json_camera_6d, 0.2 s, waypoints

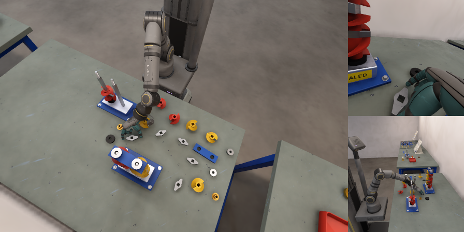R -200 100 737, 0 81 58, -99 10 -13, 49, tips 12 -3 105, 13 81 106, 5 37 62. Base. Camera 1502, 8 -42 -90
{"arm": {"position": [-0.200, 0.100, 0.737], "rotation": [0.166, 0.572, -0.803, -0.986, 0.098, -0.134], "gripper": 0.049, "thumb": [0.012, -0.003, 0.105], "index": [0.013, 0.081, 0.106], "middle": [0.005, 0.037, 0.062]}, "base": [0.000, 0.000, 0.000]}

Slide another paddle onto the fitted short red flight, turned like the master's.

{"arm": {"position": [-0.200, 0.101, 0.742], "rotation": [0.167, 0.569, -0.805, -0.986, 0.098, -0.135], "gripper": 0.049, "thumb": [0.012, -0.003, 0.105], "index": [0.013, 0.081, 0.106], "middle": [0.005, 0.037, 0.062]}, "base": [0.000, 0.000, 0.000]}
